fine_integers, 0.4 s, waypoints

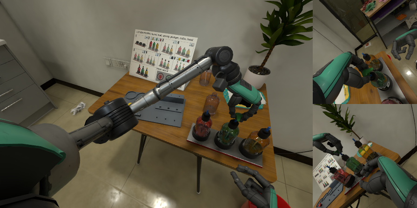R 376 -103 818, 53 84 -14, 84 -54 0, 15, tips 15 32 124, 23 62 125, 6 62 125, -10 40 66, -21 39 60. L 513 -55 929, -2 -5 -100, -7 100 -5, 6, tips 14 -33 125, 24 -56 126, 6 -54 124, -10 -42 59, -21 -41 54. Base. Head 27 39. Camera 128 39 1303, 61 35 -71, 45 -89 -5
37581,-10254,81783,-17417,-9562,-15165,1515,1470,3155,12416,2350,6163,12519,617,6175,12503,-972,4026,6600,-2135,3897,5951,51284,-5533,92865,1137,-31115,827,648,1401,-3343,12465,2413,-5621,12610,625,-5362,12443,-966,-4156,5919,-2148,-4099,5385,0,0,0,4699,6791

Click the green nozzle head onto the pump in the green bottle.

37624,-10264,81773,-17419,-9559,-15161,1526,1453,3161,12417,2348,6154,12552,614,6147,12535,-973,4026,6611,-2074,3855,5956,51075,-5584,92905,1274,-31113,841,0,1552,-4050,12296,2340,-5145,12463,614,-5284,12410,-973,-4170,5890,-2085,-4015,5468,1,-13,0,4690,6791
